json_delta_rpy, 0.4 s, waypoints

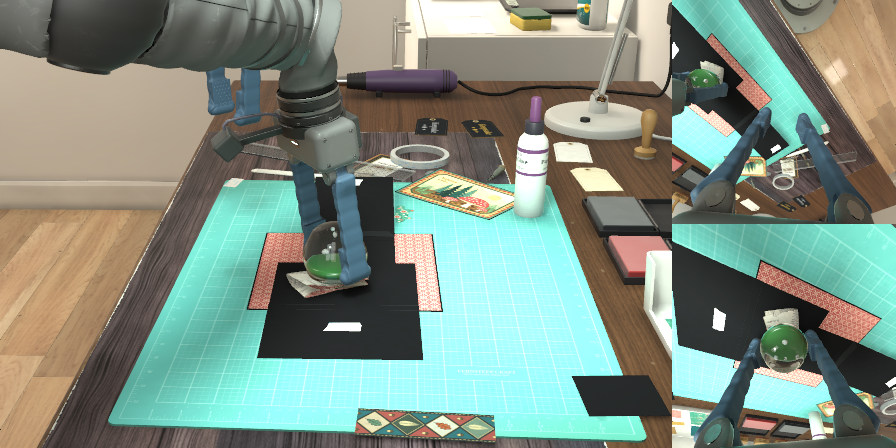R 590 101 36, 15 6 -99, -38 92 0, 66. L 493 266 160, 0 0 -100, -51 86 0, 40. Camera 463 -864 475, 12 92 -38, 99 -13 -1

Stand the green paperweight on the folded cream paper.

{"right": {"position": {"x": -0.1, "y": 0.1, "z": 0.7}, "rotation": {"roll": -0.1, "pitch": -0.1, "yaw": 0.1}, "grip": 0.74}}
